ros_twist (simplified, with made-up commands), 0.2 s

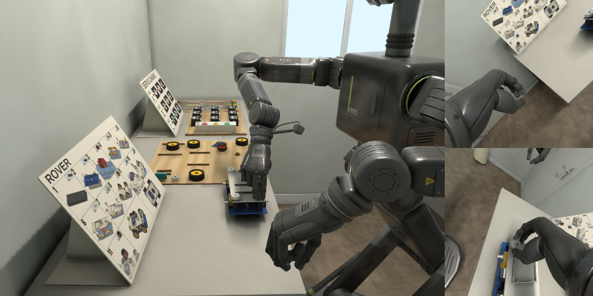R 373 29 83, 0 -1 -100, 45 89 -1, 16, tips 14 32 124, 23 64 125, 6 61 125, -10 42 56, -22 41 51. L 429 383 151, 0 0 -100, -91 42 0, 5, tips 15 -37 124, 24 -56 125, 6 -57 125, -10 -40 66, -22 -39 60. Base. Camera 641 809 551, -18 -91 -38, -98 20 0

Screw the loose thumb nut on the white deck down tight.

right_twist: {linear: {x: 0.000, y: 0.002, z: 0.000}, angular: {x: 0.02, y: -0.02, z: -1.67}}
right_gripper: {position: 0.001}
right_thumb: {thumb_x: 0.000, thumb_y: 0.000, thumb_z: 0.000}
right_index: {index_x: 0.000, index_y: 0.000, index_z: 0.000}
right_middle: {middle_x: 0.000, middle_y: 0.000, middle_z: 0.000}
right_ring: {ring_x: 0.000, ring_y: 0.000, ring_z: 0.000}
right_little: {little_x: 0.000, little_y: 0.000, little_z: 0.000}
left_twist: {linear: {x: 0.000, y: 0.000, z: 0.000}, angular: {x: 0.00, y: 0.00, z: 0.00}}
left_gripper: {position: 0.005}
left_thumb: {thumb_x: 0.000, thumb_y: 0.000, thumb_z: 0.000}
left_index: {index_x: 0.000, index_y: 0.000, index_z: 0.000}
left_middle: {middle_x: 0.000, middle_y: 0.000, middle_z: 0.000}
left_ring: {ring_x: 0.000, ring_y: 0.000, ring_z: 0.000}
left_little: {little_x: 0.000, little_y: 0.000, little_z: 0.000}
cmd_vel: {linear: {x: 0.000, y: 0.000}, angular: {z: 0.00}}
